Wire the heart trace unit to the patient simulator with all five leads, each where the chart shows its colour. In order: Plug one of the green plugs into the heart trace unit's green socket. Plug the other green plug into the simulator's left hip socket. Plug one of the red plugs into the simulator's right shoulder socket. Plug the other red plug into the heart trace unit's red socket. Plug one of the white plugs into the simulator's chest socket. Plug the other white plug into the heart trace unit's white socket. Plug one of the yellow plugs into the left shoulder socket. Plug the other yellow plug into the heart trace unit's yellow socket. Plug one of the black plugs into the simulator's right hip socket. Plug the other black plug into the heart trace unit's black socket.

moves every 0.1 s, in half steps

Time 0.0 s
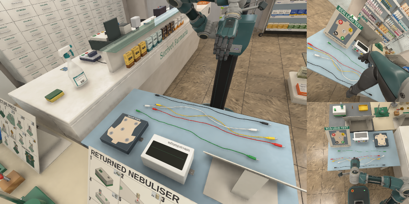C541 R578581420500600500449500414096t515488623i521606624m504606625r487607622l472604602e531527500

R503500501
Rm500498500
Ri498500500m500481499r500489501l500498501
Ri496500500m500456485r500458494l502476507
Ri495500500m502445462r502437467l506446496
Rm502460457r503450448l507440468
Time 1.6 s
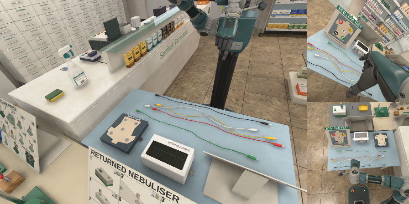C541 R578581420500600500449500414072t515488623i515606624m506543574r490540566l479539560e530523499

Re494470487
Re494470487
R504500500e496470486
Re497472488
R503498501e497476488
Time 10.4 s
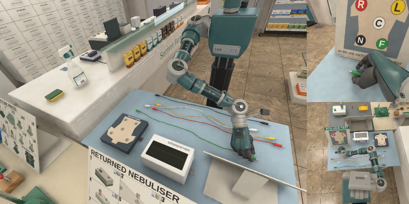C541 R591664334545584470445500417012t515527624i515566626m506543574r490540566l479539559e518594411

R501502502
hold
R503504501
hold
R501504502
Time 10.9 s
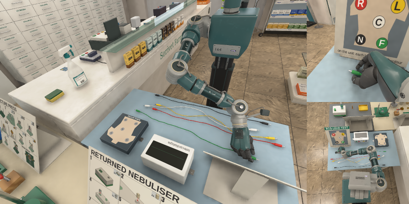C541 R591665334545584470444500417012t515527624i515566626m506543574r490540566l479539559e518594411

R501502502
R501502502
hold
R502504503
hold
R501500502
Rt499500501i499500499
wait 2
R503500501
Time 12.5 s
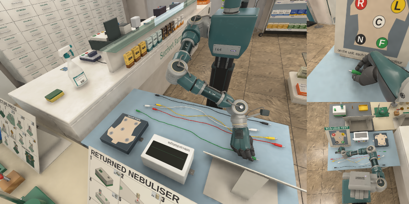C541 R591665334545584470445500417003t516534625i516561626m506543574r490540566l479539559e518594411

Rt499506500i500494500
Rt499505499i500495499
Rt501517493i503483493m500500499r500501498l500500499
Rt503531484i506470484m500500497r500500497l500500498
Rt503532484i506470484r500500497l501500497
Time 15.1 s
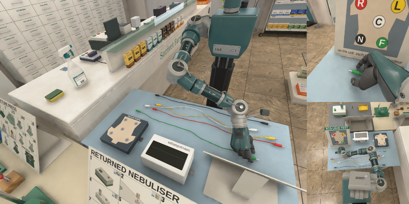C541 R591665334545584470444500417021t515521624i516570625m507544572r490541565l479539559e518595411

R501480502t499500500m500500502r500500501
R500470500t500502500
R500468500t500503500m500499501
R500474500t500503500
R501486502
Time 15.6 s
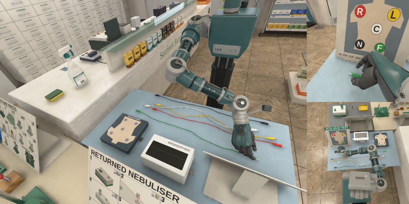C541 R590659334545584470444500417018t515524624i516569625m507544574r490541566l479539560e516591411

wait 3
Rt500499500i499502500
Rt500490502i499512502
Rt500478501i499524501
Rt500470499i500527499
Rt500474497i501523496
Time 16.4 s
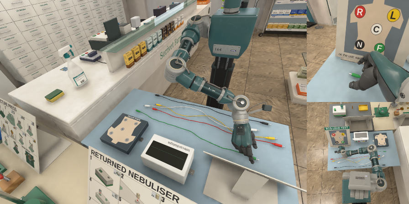C541 R590659334545584470444500417049t515504626i514593627m507544574r490541566l479539560e516591411

Ri501513497
hold
hold
Rt500502501
R501504502t500510501i500494501
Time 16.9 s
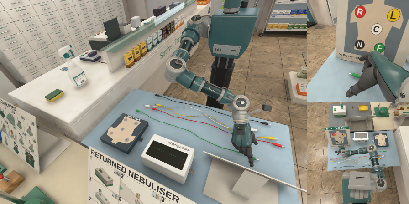C541 R590659334545584470444500417070t515489623i515605624m507544574r490541566l479539560e516591411

R503510501t500512501i500489502
R503514501t501512501i500488501e504504500
R503512501i500487494
R501506502i500488489
Rt500501497i501488483
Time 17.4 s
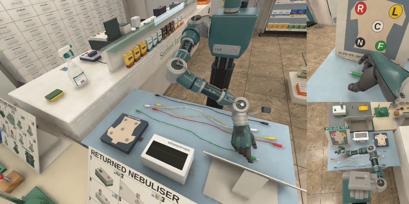C541 R591661334545584470445500417045t516503625i515583617m507544574r490541566l479539560e517592411

Rt500505493i501490488
Rt500509486i501490494
Rt500510484i501490499
Rt500510488i500495500
Rt501510494i501495500
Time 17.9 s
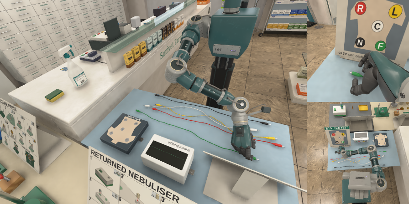C541 R591661334545584470445500417024t516518607i517569608m507544574r490541566l479539560e517592411

Rt501510498
Rt500504499i500498499
Rt500505499i501492497m500500498r500500499l500500498
Rt500498500i500499500m499500500r500500501l501500500
Rt501503500i500501501l500500501
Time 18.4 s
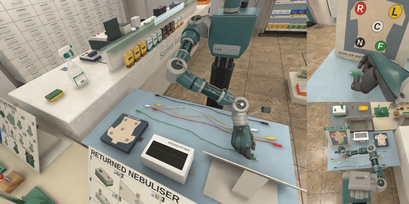C541 R591661334545584470444500417014t517525606i518563607m506543573r490541566l479539559e517592411

Rt501505499i501498499m500500501r500499500l500501500
Rt501513496i502489495m500500497r500500497l500500498
Rt500500501i500501500m500500501r500499500l500499500
Rt500497502i499506503r500500501l500500501
Ri498508503m500500502l500500501
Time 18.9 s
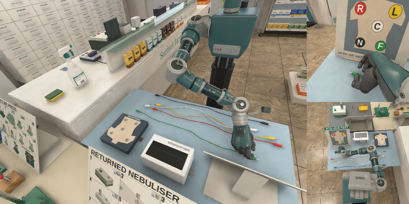C541 R591661334545584470444500417010t518529606i518564607m506543574r490540566l479539559e517592411

R503500501t499494501i498507501
R503502498501500502500t499494500i499506500
R503506498503500505500t499495500
R505508497505500508500
R505510497505500508500
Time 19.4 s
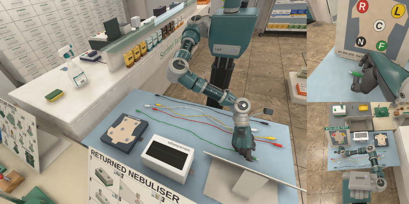C541 R591663334542586472444500417019t517523607i517571608m506543574r490540566l479539559e519592410

R508510497505500508500
R506510498506500510500
R506510498505498508500e516506495
R504512500504498507500
R502514499502500506500e508520505
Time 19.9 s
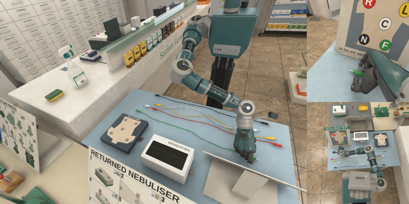C541 R592666333536590476445500416020t517523607i517571608m506543574r490540566l479539559e523593408

R502510499
R503510501e504522507
R503510501
R501510502e501524509
R501508502500500500500
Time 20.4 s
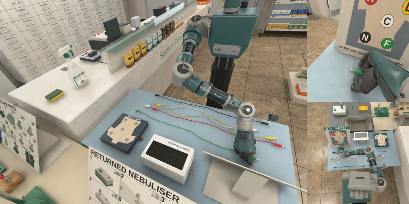C541 R592669333535590476445500416020t517523607i517571608m506543574r490540566l479539559e524597410

R501506502e499524510
hold
R501504502e500522512
Re500520512
Re500522512
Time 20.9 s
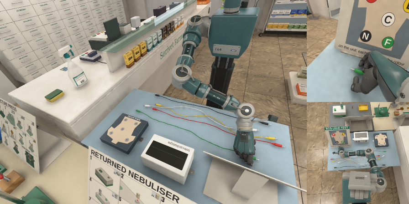C541 R592669333535590476445500417020t517523607i517571608m506543574r490540566l479539559e524603412

R501502502
Re501520509
R501504502
Re503522512
R501500502t500499500e502498499
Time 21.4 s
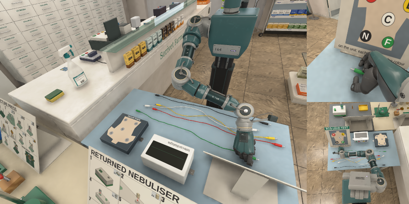C541 R592670333536590476445500417019t517523606i517571608m506543574r490540566l479539559e524607414

hold
hold
hold
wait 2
R503500501t500502500i500498500e502510503
Ri500497499m500500499
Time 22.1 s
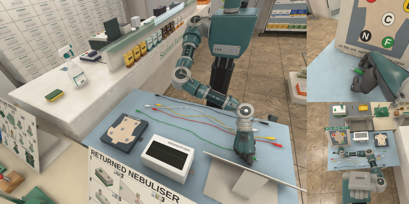C541 R592670333535590476445500417019t517523606i517570608m506543574r490540566l479539559e524606414

R501502502t500505499i501495498m500500497r500500497l501500497
R500502500i501496499
Rt500504499i500496499m500500497r500500497
R500502500t500504499i500496499m500500497r500500497l501500497
Rt500505499i500496499m500500497r500500497
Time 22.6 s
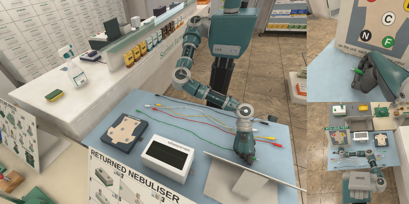C541 R592670333535590476445500417009t518529604i518564606m506543569r490540562l479539555e524607414

Rt501506499i501495499m500500497r500500497l500500498
Rt500504500m500500497r500501497l500500498
R501500502t501505499i501495499m500500497l500500498
Rt500506499i500495499m500500497r500501498l500501498
Rt500504499i500496500r500501498
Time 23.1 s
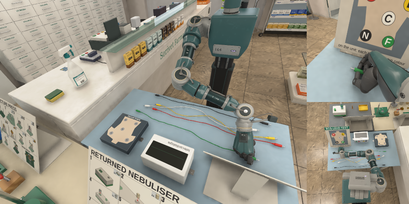C541 R592670333535590476445500417000t518536604i519558605m506543565r490541558l479540552e524607414

Rt500503500m500501498l500501499
Ri501496499r500501499l500501499
Rt500504499i501495499m500501499
Rt500505498i501494498r499501499l500501499
Rt500506497r499501499
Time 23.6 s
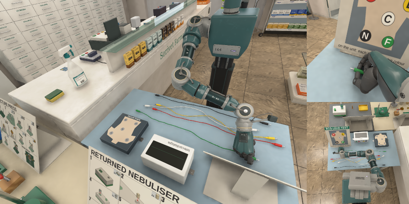C541 R592670333535590476445500417000t518536605i519558606m506545563r490542556l478541551e524607414

Rt500507497i501493497
Rt500508497i501492497
Rr500501500
Rt501512495i502488494
R502500503t502513493i503487492
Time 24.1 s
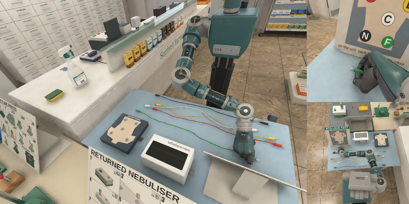C541 R592670333535590476445500417000t518537605i518558607m506545563r490543556l478542551e524607414

R502494503t502514493i503486492
R503488501
R503482501i503486491
R503480501t501514492
R503478501
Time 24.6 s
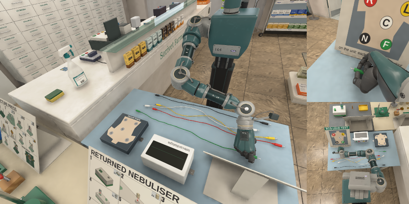C541 R592666333535590476445500417000t518537606i519558607m506545563r490543556l478542551e523606414

R502478499
R500476500
R497472502
R496470505
R496470505
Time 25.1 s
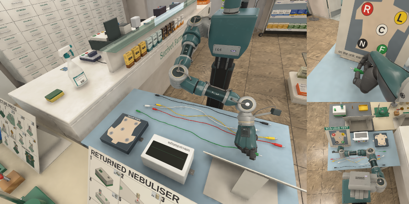C541 R591660333535590476445500417000t518537606i519558607m506545563r490543556l478542551e521603413

R499476506
R499486503
hold
hold
hold
R493498507502506499500
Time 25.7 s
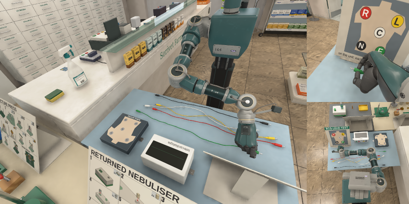C541 R591657334535590476445500417000t518537606i519558607m506545563r490543556l478542551e520602413

R484498512502512496500
R470498519503522493500
R460500523503528491500e479510518
R456500528503532491500
R456498528503532491500
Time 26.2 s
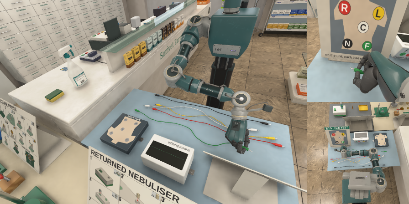C541 R582657339536589471428506431000t518537606i519558607m506545563r490543556l478542551e516604417

R458498527503532491500
R456500528503532491500e478510521
R456500528503532491500t501513493i503485490
R456498528503532491500
R456500528505532490500
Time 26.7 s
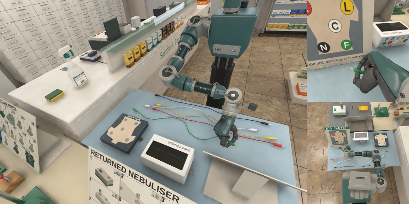C541 R570657345534586463413515454000t518537606i518557607m506545563r490543556l478542551e510608423

R458500527505532490500
R458500527503532491500e482508521
R455500526503532491500
R454498525503532491500
R454500525505532490500
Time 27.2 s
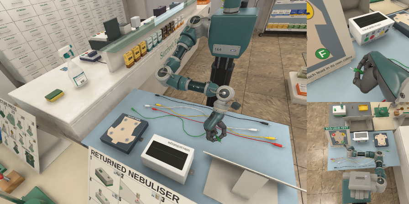C541 R558656352531585457405525481000t518537606i518557607m506545563r490543556l478542551e505611430

R456500521505532490500
R456500516505534492500e488506515
R457502511505532492500
R456504509503532491500
R455506508503532491500
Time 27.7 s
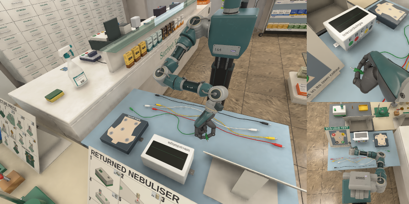C541 R546657355525584452406534509000t518537606i518557607m506545563r490543556l478542551e502613435

R457506506503532491500
R456506505503532491500e493502512
R454508503505532490500
R454506499503532491500
R458506494503532491500
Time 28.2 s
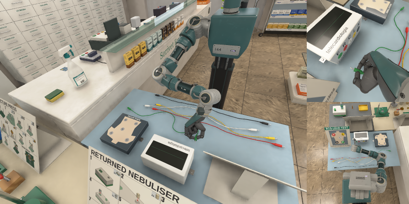C541 R534659355519584448416541536000t518537606i518557607m506545563r490543556l478542551e501615438

R459504481503524493500
R464506471502514496500
R472506468
R483504473
R493500485
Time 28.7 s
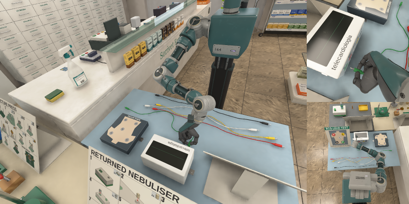C541 R526661349516584448421543544000t518537606i518557607m506545563r490543556l478542551e502614436

hold
R503498501
R503500501
Re498494497
hold
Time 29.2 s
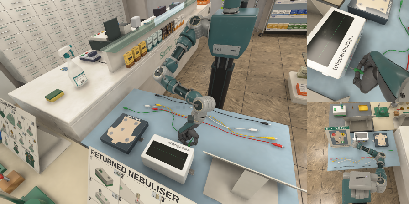C541 R526661349516584448421542544000t518537606i518557607m506545563r490543556l478542551e502614435

hold
hold
Rt501513494i504485489
hold
R502498499
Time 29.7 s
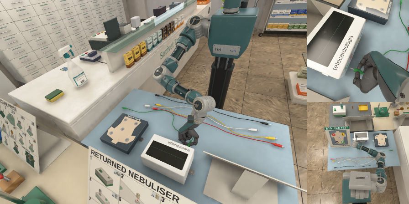C541 R526661349516584448421542544000t518537606i518557607m506545563r490543556l478542551e502613435

R500500496500498500500
R500500493500496500500
R500500493500496500500
R501500494498496501500
hold
